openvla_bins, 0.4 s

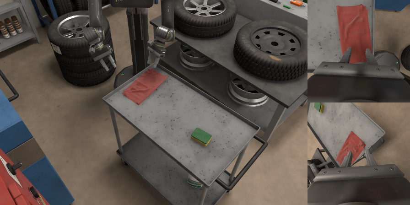R -249 -205 1537, 45 79 41, -89 36 28, 40. L -11 -241 1658, -31 81 49, -65 -56 51, 44. Camera 2001, -3 -66 -76

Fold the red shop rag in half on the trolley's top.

150 151 148 111 78 116 77 132 126 160 122 156 140 63
